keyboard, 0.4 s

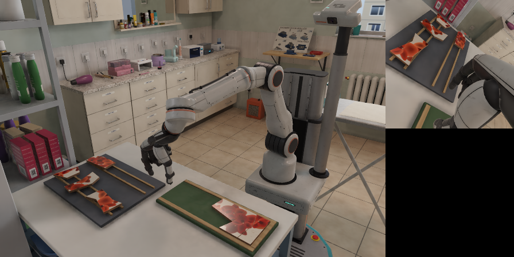R -131 578 890, 9 100 -3, -73 8 68, 51, tips 21 16 177, 21 115 178, 9 62 104, -14 57 93, -30 55 84. Base. Camera 686, -1 41 91, 100 2 0

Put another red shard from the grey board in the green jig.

> a94 r4 w34 k6 j7 thumb 0 -1 0 index 0 2 0 middle 0 0 2
